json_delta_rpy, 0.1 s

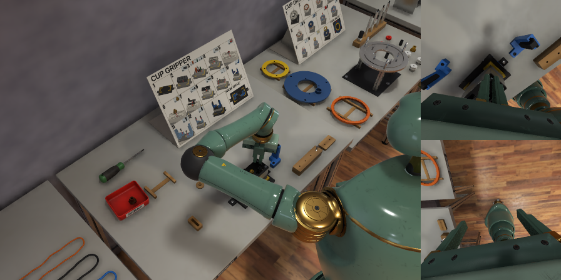R 330 -359 233, 0 0 -100, -77 -64 0, 110. L 439 227 99, 0 0 -100, -48 -88 0, 8. Base. Camera -325 598 1184, 62 -17 -76, -26 -97 0

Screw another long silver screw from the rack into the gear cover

{"left": {"rotation": {"roll": 0.2, "pitch": 0.2, "yaw": -11.9}, "grip": 0.00}}
